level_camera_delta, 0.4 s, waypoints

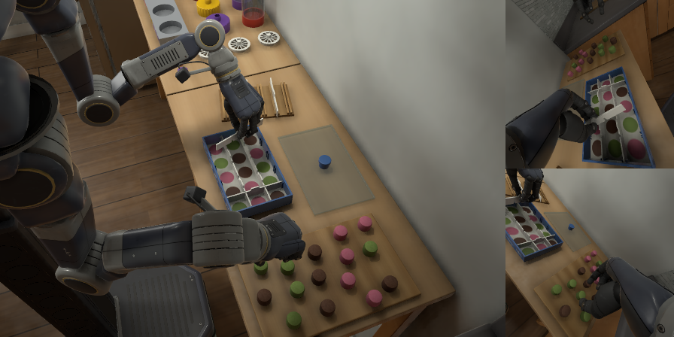R 32 688 342, 0 100 0, 77 0 64, 18, tips 15 24 124, 15 70 125, 6 43 74, -10 40 66, -21 39 60. L -30 751 696, 0 100 0, -66 0 75, 1, tips 15 -38 124, 24 -53 126, 6 -55 125, -10 -40 64, -22 -39 57. Base. Camera 852, 0 79 61, 100 0 0

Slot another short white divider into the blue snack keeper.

R500500500500500500499t500500500i500500500m500500499r500500499l500500500 L518518428499540500499t500498500i499501499m500501500r500500500l500500500 B500500500
